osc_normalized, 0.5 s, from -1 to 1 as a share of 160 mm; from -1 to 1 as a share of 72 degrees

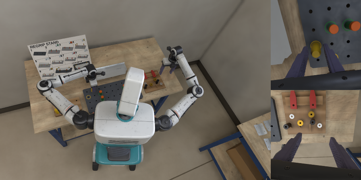R 519 -337 188, 0 0 -100, 18 -98 0, 77. L 416 231 40, 0 0 -100, -93 -36 0, 42. Base. Camera -293 88 1328, 48 -14 -87, -1 -99 15

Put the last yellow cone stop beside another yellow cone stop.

[0.000, 0.000, 0.000, 0.000, 0.000, 0.000, -0.20, -0.058, 0.068, 0.343, 0.000, 0.000, 0.000, 0.34, 0.000, 0.000, 0.000]
